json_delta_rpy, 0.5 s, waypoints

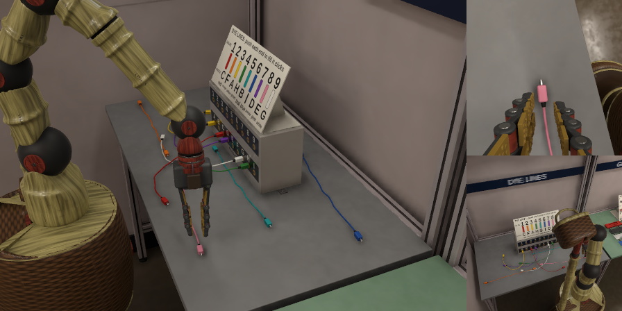R 349 -224 920, -5 -17 -98, -98 22 1, 24. Base. Camera 83 -1185 1737, 31 80 -52, 93 -38 -3

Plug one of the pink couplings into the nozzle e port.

{"arm": {"position": {"x": 2.0, "y": -0.2, "z": -41.6}, "rotation": {"roll": 0.0, "pitch": -0.4, "yaw": 3.4}}, "base": {"forward": 0.0, "left": 0.1, "turn_left": 0.0}}
